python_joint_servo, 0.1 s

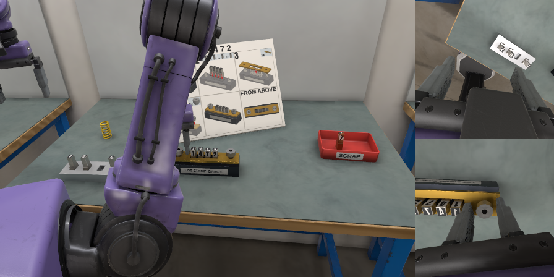R joints 164 21 -7 108 -5 -63 27, 463 -362 67, 1 1 -100, 16 99 1, 38. L joints 138 -14 33 40 29 -120 72, 556 -6 249, 0 0 -100, 0 -100 0, 94. Torso joints 632. Camera -242 -290 519, 84 -19 -52, -25 -97 -5
right.servo_j([2.861, 0.370, -0.120, 1.889, -0.087, -1.103, 0.463])
right.gripper.move(0.038)
left.servo_j([2.411, -0.241, 0.569, 0.706, 0.499, -2.091, 1.264])
left.gripper.move(0.094)
torso.move(0.632)

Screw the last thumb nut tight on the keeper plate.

right.servo_j([2.868, 0.458, -0.072, 1.886, -0.185, -1.146, 0.226])
